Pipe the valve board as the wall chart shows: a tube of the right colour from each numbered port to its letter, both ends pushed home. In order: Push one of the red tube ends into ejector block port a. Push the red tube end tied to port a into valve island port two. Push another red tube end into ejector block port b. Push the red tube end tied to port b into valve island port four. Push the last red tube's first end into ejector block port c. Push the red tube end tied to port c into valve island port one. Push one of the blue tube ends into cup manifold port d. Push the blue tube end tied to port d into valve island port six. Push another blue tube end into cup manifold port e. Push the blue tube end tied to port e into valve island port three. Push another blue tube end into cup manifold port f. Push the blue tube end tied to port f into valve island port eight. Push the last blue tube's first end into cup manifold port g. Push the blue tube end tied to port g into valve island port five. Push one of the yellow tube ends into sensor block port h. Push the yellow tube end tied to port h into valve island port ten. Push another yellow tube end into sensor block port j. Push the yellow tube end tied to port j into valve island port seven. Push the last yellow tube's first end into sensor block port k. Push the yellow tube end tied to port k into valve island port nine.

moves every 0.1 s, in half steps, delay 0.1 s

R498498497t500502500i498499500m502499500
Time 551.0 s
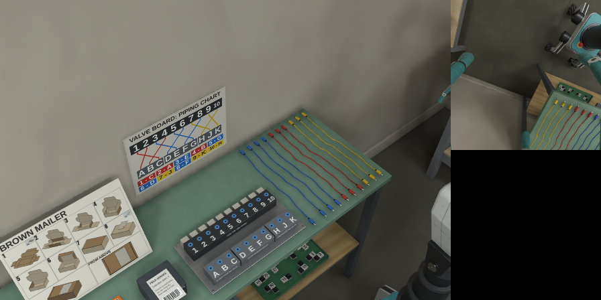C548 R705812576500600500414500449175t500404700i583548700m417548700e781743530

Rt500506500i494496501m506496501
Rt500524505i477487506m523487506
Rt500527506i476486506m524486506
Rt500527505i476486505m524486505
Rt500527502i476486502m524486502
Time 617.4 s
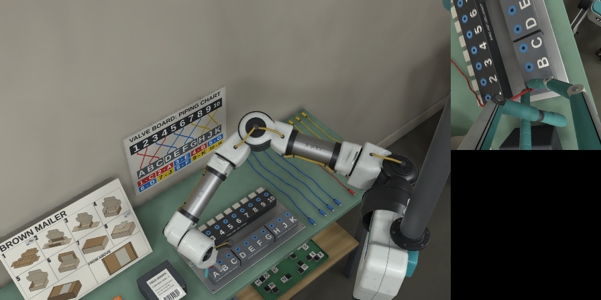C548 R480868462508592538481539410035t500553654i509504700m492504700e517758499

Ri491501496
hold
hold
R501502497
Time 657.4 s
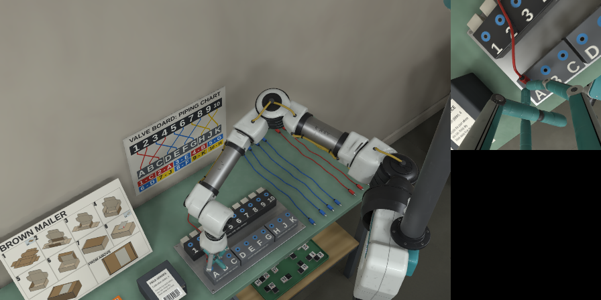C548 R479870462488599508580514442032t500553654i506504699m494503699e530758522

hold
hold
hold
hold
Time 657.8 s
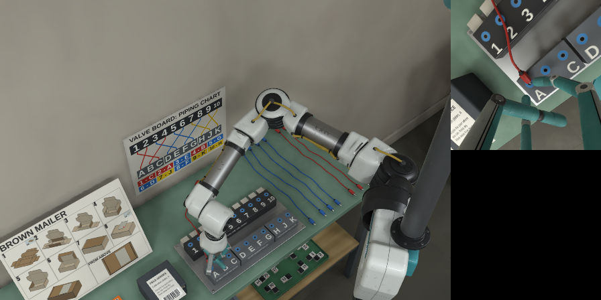C548 R479870462488599508580514442049t500553654i517510700m483510699e530758522

hold
hold
hold
hold
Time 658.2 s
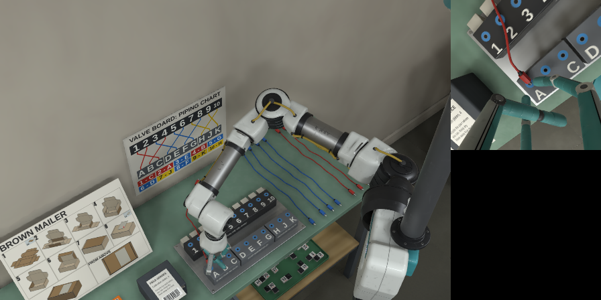C548 R479870462488599508580514442049t500553654i517510700m483510699e530758522

hold
hold
hold
hold
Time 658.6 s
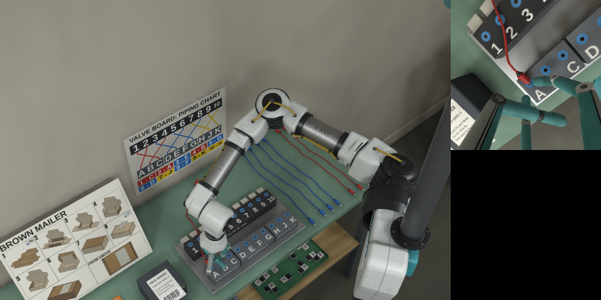C548 R479870462488599508580514442049t500553654i517510700m483510699e530758522

hold
hold
hold
hold
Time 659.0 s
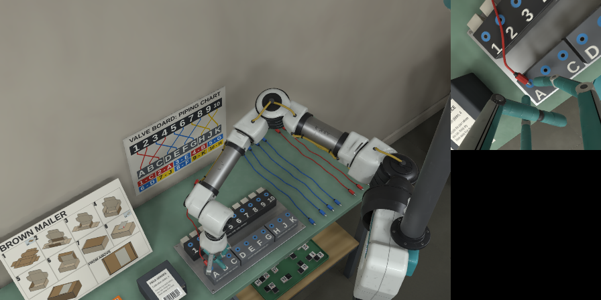C548 R479870462488599508580514442049t500553654i517510700m483510699e530758522

hold
hold
hold
hold
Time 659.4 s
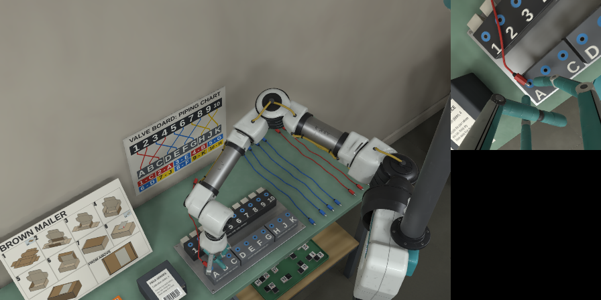C548 R479870462488599508580514442049t500553654i517510700m483510699e530758522

hold
hold
R499490498494502494500
R495482503486506486500
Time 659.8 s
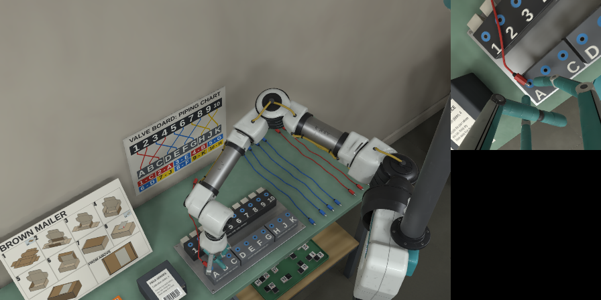C548 R479870462488599508580514442049t500553654i517510700m483510699e530758522

R489484509475510473500
R484492515463514462500
R481502518453518454500
R478508522446520447500
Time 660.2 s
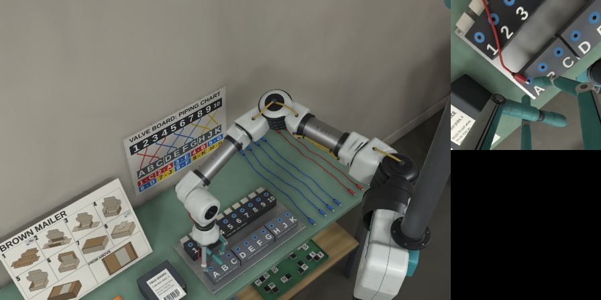C548 R478868463505600493577492437049t500553654i517510700m483510699e533763526

R478512522446520447500
R479514519447520449500
R483514514453518454500
R487514513458516458500
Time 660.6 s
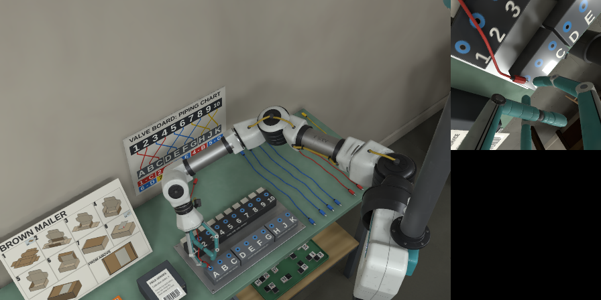C548 R476870464532587461561450438049t500553654i517510700m483510699e533779525

R491512511464514464500
R491510508470512469500
R494508506477510477500
R497506502483506482500
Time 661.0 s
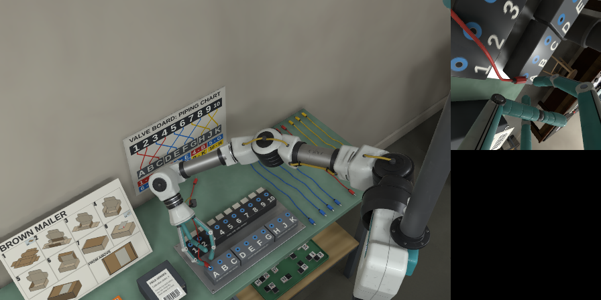C548 R474871466545566440541425448049t500553654i517510700m483510699e528795513

R500502500491504489500
R502500499
hold
hold
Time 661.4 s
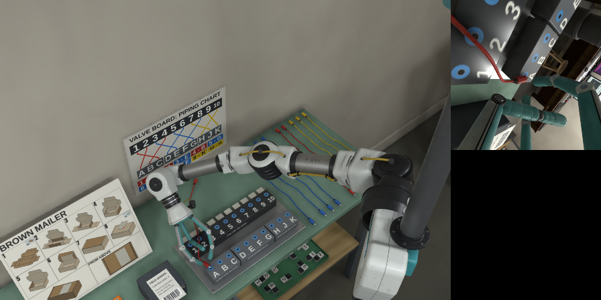C548 R474871466547561436536421451049t500553654i517510700m483510699e526799508

hold
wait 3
R505496497
hold
hold
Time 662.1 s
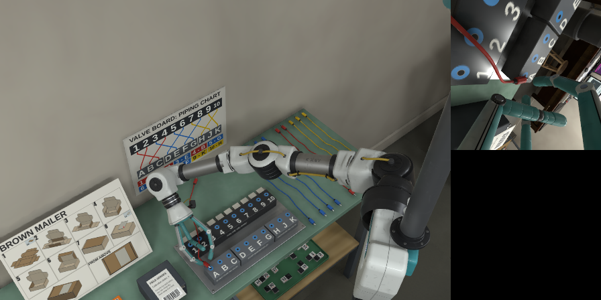C548 R474871466547562437536421450049t500553654i517510700m483510699e526799508

hold
R503504498
R503510498
R503518498500498500500e494516480
R502520496e492520477
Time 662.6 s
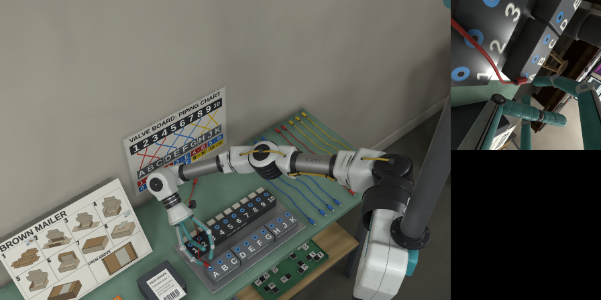C548 R474872466547562437536421450049t500553654i517510700m483510699e526799508

R502520496e493520476
R501516497e495518474
R503514498e496516476
R505510497e496514479
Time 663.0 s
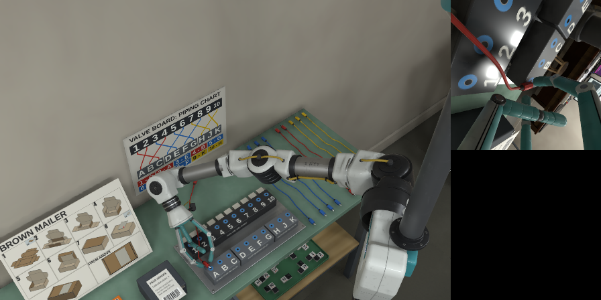C548 R474876466547561437537421451049t500553654i517510700m483510699e525802504

R505506497
hold
hold
hold
